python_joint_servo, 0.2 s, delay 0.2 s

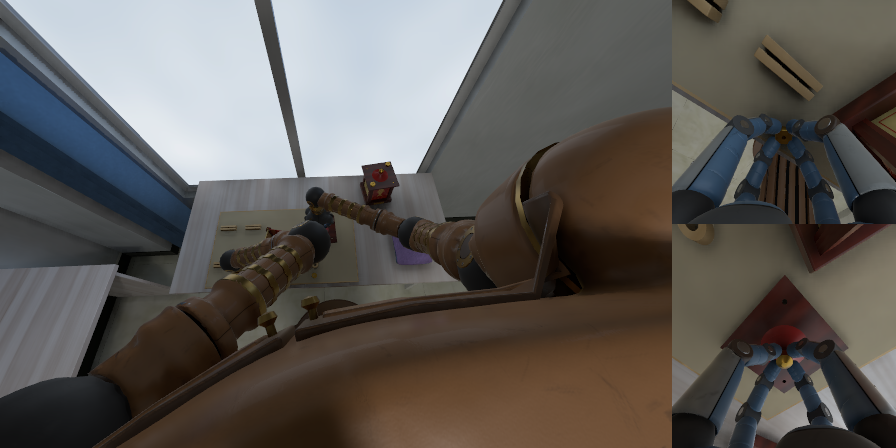R joints 43 28 -89 75 28 -78 53, 585 -120 797, 0 0 -100, 97 -24 0, 19, tips 0 -18 179, 19 0 179, 0 20 179, -19 0 179. L joints -55 55 138 92 -43 -53 87, 449 249 767, 0 0 -100, 91 -41 0, 20, tips 0 18 179, 19 0 179, 0 -21 179, -21 0 178. Torso joints 623. Camera 95 -23 1846, 41 -15 -90, -35 -94 0
right.servo_j([0.747, 0.486, -1.550, 1.316, 0.495, -1.355, 0.930])
right.gripper.move(0.019)
right.move_thumb(0.000, -0.018, 0.179)
right.move_index(0.019, 0.000, 0.179)
right.move_middle(0.000, 0.020, 0.179)
right.move_ring(-0.019, 0.000, 0.179)
left.servo_j([-0.959, 0.968, 2.410, 1.598, -0.748, -0.934, 1.520])
left.gripper.move(0.020)
left.move_thumb(0.000, 0.018, 0.179)
left.move_index(0.019, 0.000, 0.179)
left.move_middle(0.000, -0.021, 0.179)
left.move_ring(-0.021, 0.000, 0.178)
torso.move(0.623)

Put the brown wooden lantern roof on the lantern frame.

right.servo_j([0.778, 0.483, -1.555, 1.380, 0.487, -1.408, 0.943])
right.gripper.move(0.004)
right.move_thumb(0.000, -0.010, 0.175)
right.move_index(0.005, 0.000, 0.172)
right.move_middle(0.000, 0.007, 0.172)
right.move_ring(-0.008, 0.000, 0.173)
left.servo_j([-0.969, 0.995, 2.406, 1.652, -0.750, -0.960, 1.504])
left.gripper.move(0.005)
left.move_thumb(0.000, 0.006, 0.172)
left.move_index(0.002, -0.002, 0.169)
left.move_middle(0.000, -0.003, 0.169)
left.move_ring(-0.004, 0.000, 0.169)
